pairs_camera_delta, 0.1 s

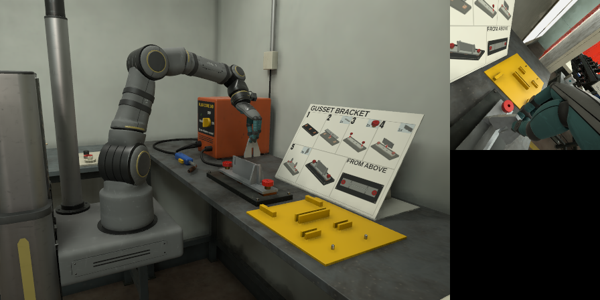R 86 -36 1014, -1 98 21, 47 19 -86, 0, tips 14 32 104, 17 46 105, 4 45 106. Base. Camera 336, 1 -98 -21

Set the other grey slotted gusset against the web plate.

position x=-28 y=-11 z=+52 rotation rx=+0.1 ry=+0.0 rz=+0.3 grip=+1 thumb thumb_x=+0 thumb_y=+17 thumb_z=-7 index index_x=+0 index_y=-10 index_z=-4 middle middle_x=+0 middle_y=-7 middle_z=-4 | base forward=+0 left=+0 turn_left=+0.0
